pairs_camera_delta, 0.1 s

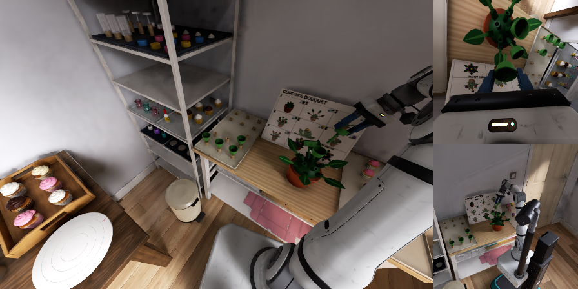R 493 -60 562, -44 51 74, -88 -43 -22, 48. Base. Camera 641, 0 -68 -74

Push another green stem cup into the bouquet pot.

position x=-4 y=+36 z=+8 rotation rx=-1.0 ry=-2.2 rz=+0.6 grip=-10
